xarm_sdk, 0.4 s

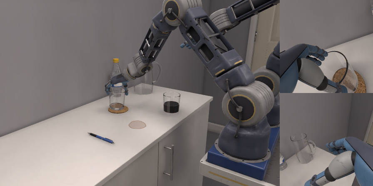R 557 -166 318, 76 20 -62, 25 -97 0, 81, tips 13 -10 103, 18 89 104, 3 89 105, -11 90 102. L 813 15 93, 28 -18 -94, -86 -49 -16, 76, tips 13 6 104, 18 -83 105, 3 -82 105, -11 -76 102. Camera 65 863 454, 56 -77 -31, -81 -58 0
right.set_servo_cartesian([557.2, -166.5, 317.8, -179.6, -51.9, 14.1])
right.set_gripper_position(850)
right.move_thumb(12.5, -10.3, 103.3)
right.move_index(17.8, 89.0, 104.3)
right.move_middle(3.3, 89.5, 105.3)
right.move_ring(-10.6, 89.9, 102.2)
left.set_servo_cartesian([813.2, 15.4, 93.5, -170.5, -17.1, -63.1])
left.set_gripper_position(804)
left.move_thumb(12.6, 6.4, 103.8)
left.move_index(18.4, -82.6, 104.8)
left.move_middle(3.2, -82.3, 105.3)
left.move_ring(-11.0, -75.9, 102.1)

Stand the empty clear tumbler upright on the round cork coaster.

right.set_servo_cartesian([545.6, -262.6, 318.5, -180.2, -52.3, -1.3])
left.set_servo_cartesian([804.9, 8.7, 129.0, -170.1, -17.1, -63.2])
left.set_gripper_position(850)
left.move_thumb(13.1, 17.9, 99.2)
left.move_index(17.4, -99.6, 98.7)
left.move_middle(3.2, -97.8, 101.4)
left.move_ring(-10.9, -96.5, 98.1)
